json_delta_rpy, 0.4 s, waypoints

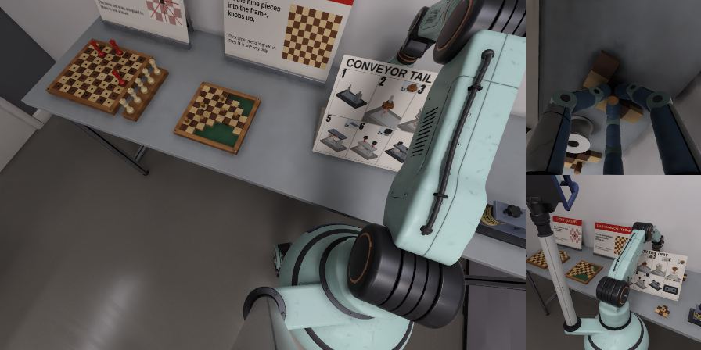R 569 -283 30, 0 1 -100, 86 -50 0, 10, tips 0 -13 146, 10 6 146, -12 7 146. Base. Head -5 69. Camera 24 205 695, 36 -3 -93, -9 -100 0

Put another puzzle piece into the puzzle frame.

{"arm": {"position": {"x": -0.9, "y": 4.2, "z": 141.9}, "grip": 0.00, "thumb": {"thumb_x": 0.0, "thumb_y": 9.8, "thumb_z": -4.9}, "index": {"index_x": -13.6, "index_y": -7.2, "index_z": -8.2}, "middle": {"middle_x": 12.9, "middle_y": -7.6, "middle_z": -7.9}}, "base": {"forward": 0.2, "left": 0.1, "turn_left": 0.0}}
